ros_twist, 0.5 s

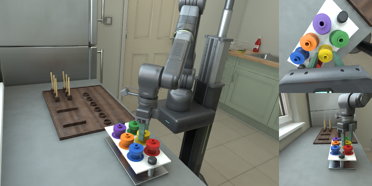R 465 266 92, 1 0 -100, -72 -69 -1, 47. Base. Camera 836 800 523, -49 -78 -39, -86 50 9

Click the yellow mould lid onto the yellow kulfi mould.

twist: {linear: {x: 0.000, y: 0.000, z: 0.004}, angular: {x: -0.01, y: 0.00, z: 0.00}}
gripper: {position: 0.062}
cmd_vel: {linear: {x: 0.000, y: 0.000}, angular: {z: 0.000}}
